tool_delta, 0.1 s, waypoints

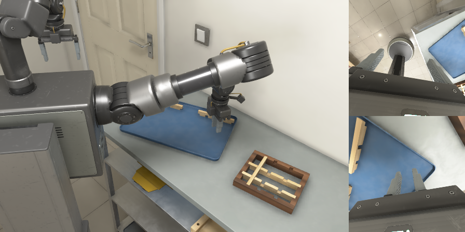R 178 844 989, 0 100 0, 36 0 -93, 28. L -426 598 1110, 0 100 0, 99 0 13, 110. Base. Camera 938, 1 62 78, 100 -1 0

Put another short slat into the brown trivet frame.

R481432498500500522503 L500499500 B500500500
